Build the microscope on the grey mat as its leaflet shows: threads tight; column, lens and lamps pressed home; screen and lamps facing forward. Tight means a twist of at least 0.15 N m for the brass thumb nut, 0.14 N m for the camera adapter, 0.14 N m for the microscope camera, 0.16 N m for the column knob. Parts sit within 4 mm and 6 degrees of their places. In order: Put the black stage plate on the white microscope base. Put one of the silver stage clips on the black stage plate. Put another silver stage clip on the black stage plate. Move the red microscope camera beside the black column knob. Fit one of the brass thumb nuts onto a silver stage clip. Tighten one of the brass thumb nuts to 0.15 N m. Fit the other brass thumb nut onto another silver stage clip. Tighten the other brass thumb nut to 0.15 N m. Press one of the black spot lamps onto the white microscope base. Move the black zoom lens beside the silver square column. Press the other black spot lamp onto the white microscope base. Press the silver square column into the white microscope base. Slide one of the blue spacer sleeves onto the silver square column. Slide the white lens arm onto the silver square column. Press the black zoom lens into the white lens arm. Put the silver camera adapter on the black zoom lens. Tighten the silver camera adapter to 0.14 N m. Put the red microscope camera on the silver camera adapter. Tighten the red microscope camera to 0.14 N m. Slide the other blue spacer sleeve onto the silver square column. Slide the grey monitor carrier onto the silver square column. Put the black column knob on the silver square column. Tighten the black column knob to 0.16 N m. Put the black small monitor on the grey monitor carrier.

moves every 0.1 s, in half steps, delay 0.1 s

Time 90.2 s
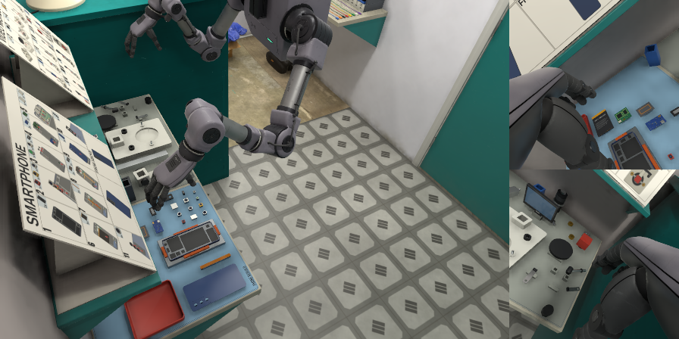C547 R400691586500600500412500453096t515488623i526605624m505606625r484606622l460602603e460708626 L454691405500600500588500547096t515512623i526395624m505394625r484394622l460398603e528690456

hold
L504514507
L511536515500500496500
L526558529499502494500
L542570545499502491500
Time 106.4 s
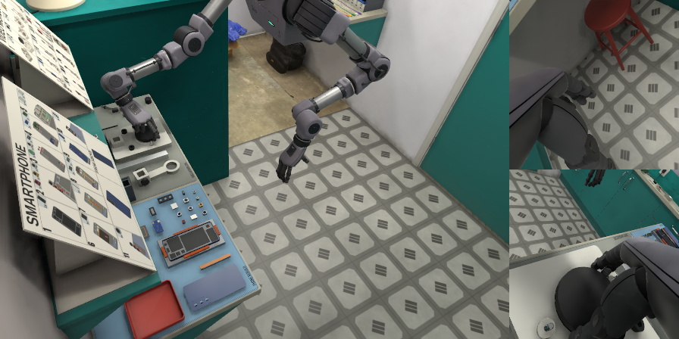C547 R405742520499600500585500447087t515498625i525600626m505599625r488543556l472540551e448669567 L552758492534594507586466538096t515512623i526395624m505394625r484394622l460398603e617669538

R500492500t500491499i500504499m500507500r500499504l500499503
R500484500t500490498r500499505l500499504
R500474500i501505498r500499506l500499504
R500466500r500499505l500499505
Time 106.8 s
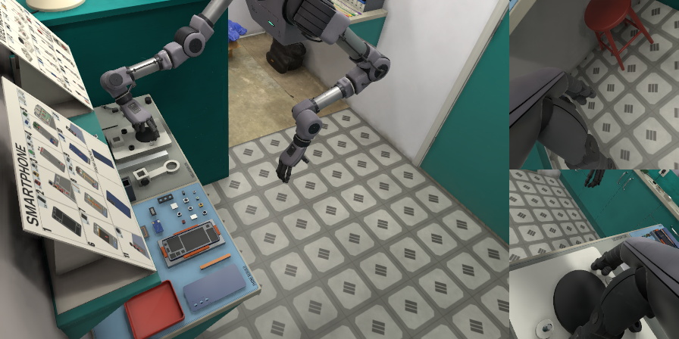C547 R405739520499600500585501447096t515490623i526602625m505606625r488542559l472539554e450671567 L552758492534594507586466538096t515512623i526395624m505394625r484394622l460398603e617669538

R500466500i500503499r500499505
R500478500r500499504l500499504
Rl500499502
hold
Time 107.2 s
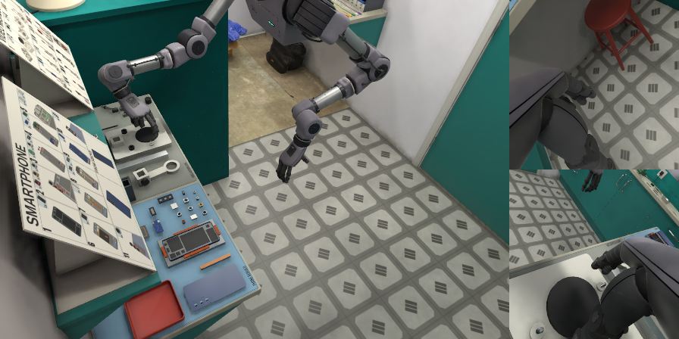C547 R405733520499600500585501447096t515488623i526604625m505606625r489540565l473538559e451672567 L552758492534594507586466538096t515512623i526395624m505394625r484394622l460398603e617669538

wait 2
Rm500493500
Rm500467494
Rm500444473
Rm500448457
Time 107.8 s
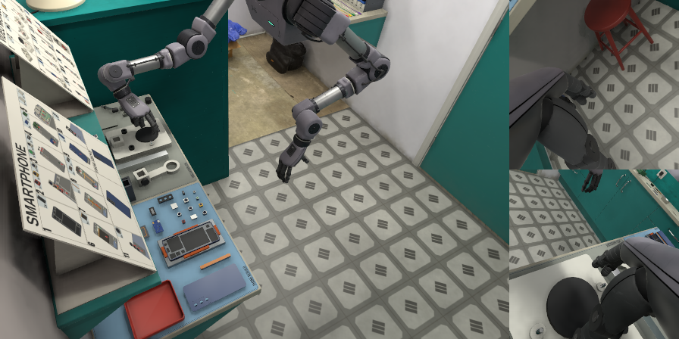C547 R405734520499600500585501447093t515488623i526605625m505585623r489540566l473538559e451672567 L552758492534594507586466538096t515512623i526395624m505394625r484394622l460398603e617669538

Rm500471460
Rm500491477
Rm500497491
Rm500500494
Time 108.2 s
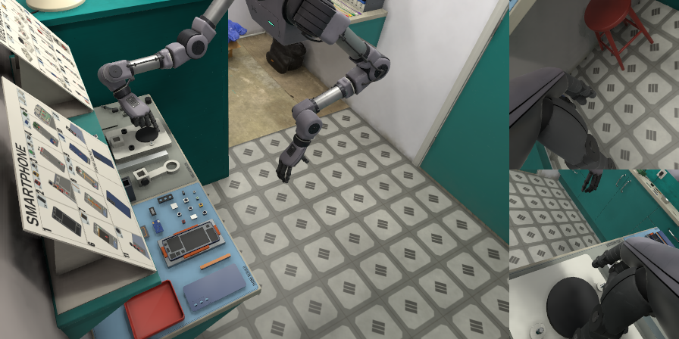C547 R405734520499600500585501447072t515488623i526605625m505544579r489540566l473538559e451672567 L552758492534594507586466538096t515512623i526395624m505394625r484394622l460398603e617669538

R499498503t501501501i500498501
R493490508499506498500t500505501i499495501
R487486517499514498500t500508501i499492501
R480496530499524498500t500511501i499490500
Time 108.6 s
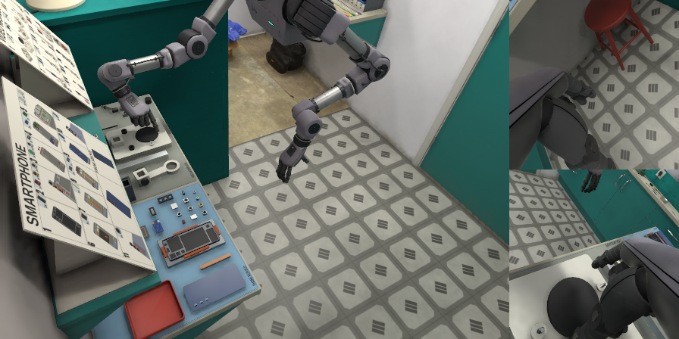C547 R404732521500600500583500445068t515490624i525601626m505544574r489540566l473538559e451673569 L552758492534594507586466538096t515512623i526395624m505394625r484394622l460398603e617669538

R476512542499532498500t500512501i499490500
R474518547499534498500i499490495
R473518545497534499500i499490491
R475514544497534499500t500501496i499490487
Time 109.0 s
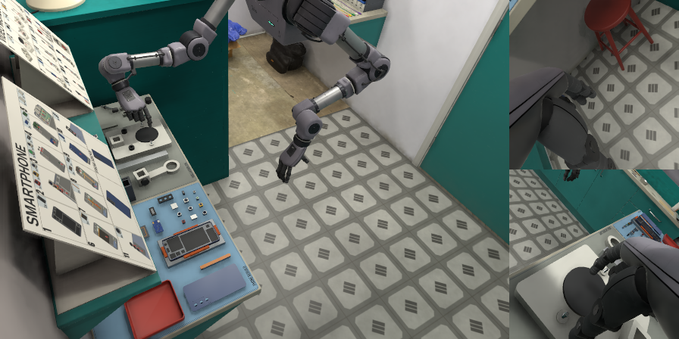C547 R399734530501600499568499427047t515504626i524587623m505544574r489540566l473538559e451680579 L552758492534594507586466538096t515512623i526395624m505394625r484394622l460398603e617669538

R476508546499534498500t500505492i499491488
R476502546499534498500t500508489i499491493
R473498545499534498500t500510486i499490497
R472498548496534498500t500510490i499490499
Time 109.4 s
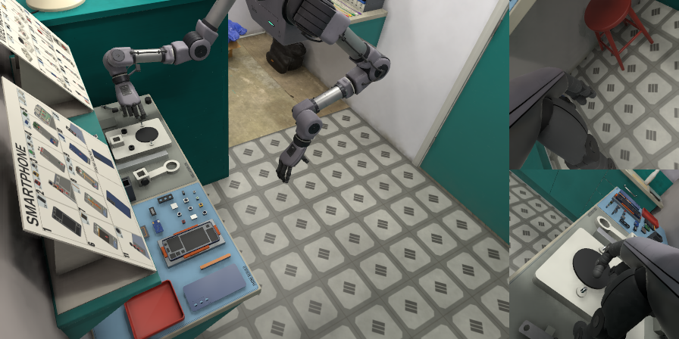C547 R393736540502600498547497412034t515511616i523575610m505544574r489540566l473538559e453686590 L552758492534594507586466538096t515512623i526395624m505394625r484394622l460398603e617669538

R474502547496534498500t500510494i499495499
R481516536499524498500t500510498i499496500
R490524522499516498500t500506499
R496518509t500503500
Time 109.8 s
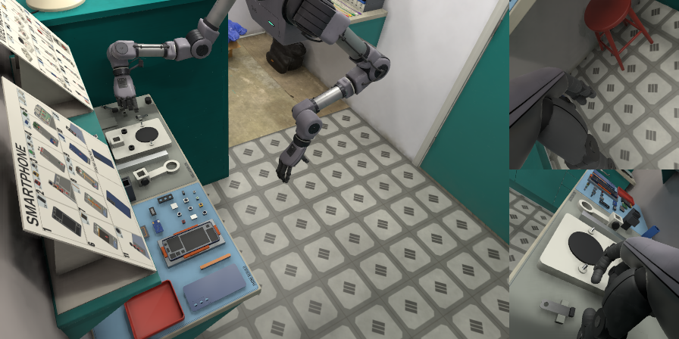C547 R388737549503600496527495404018t515523608i523567609m505544574r489540566l473538559e453688599 L552758492534594507586466538096t515512623i526395624m505394625r484394622l460398603e617669538

Rt500501500i500499500
Rt500502500
hold
R499502498i500497499
